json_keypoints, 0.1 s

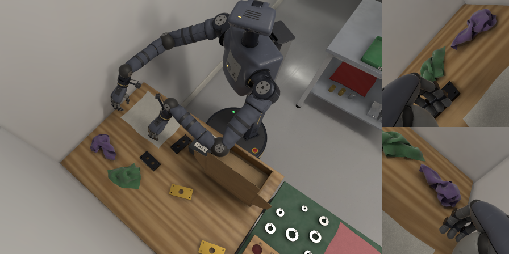R 714 -153 138, 0 1 -100, 86 51 0, 35, tips 15 22 124, 21 72 126, 4 72 125, -12 73 122, -28 75 110. L 587 82 136, -1 0 -100, -97 -24 1, 35, tips 15 -22 124, 21 -72 126, 4 -72 125, -12 -73 122, -28 -75 110. Base. Camera 586 725 1386, -13 -43 -89, -93 37 -5
{"right": {"points": [714.2, -153.4, 257.9, 690.3, -166.7, 137.9, 737.7, -138.9, 137.9], "thumb": [15.1, 21.9, 124.3], "index": [20.9, 72.0, 125.7], "middle": [4.1, 71.8, 125.3], "ring": [-12.4, 72.8, 121.7], "little": [-27.6, 74.8, 109.6]}, "left": {"points": [588.2, 82.1, 256.3, 560.3, 75.6, 136.6, 613.9, 88.7, 136.1], "thumb": [15.0, -21.7, 124.3], "index": [20.9, -72.0, 125.7], "middle": [4.1, -71.8, 125.3], "ring": [-12.4, -72.6, 121.7], "little": [-27.6, -74.8, 109.6]}, "base": [0.0, 0.0, 0.000]}

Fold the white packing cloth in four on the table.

{"right": {"points": [725.1, -156.5, 230.7, 701.1, -170.7, 110.8, 748.7, -143.2, 110.6], "thumb": [15.0, 21.9, 124.3], "index": [21.0, 71.9, 125.7], "middle": [4.1, 71.7, 125.4], "ring": [-12.5, 72.4, 121.8], "little": [-27.5, 74.1, 108.8]}, "left": {"points": [600.1, 77.6, 229.2, 572.7, 70.5, 109.4, 625.9, 84.3, 109.0], "thumb": [15.2, -21.9, 124.3], "middle": [4.1, -71.8, 125.4], "ring": [-12.5, -72.1, 121.7], "little": [-27.5, -74.1, 108.8]}, "base": [0.1, 0.0, 0.000]}
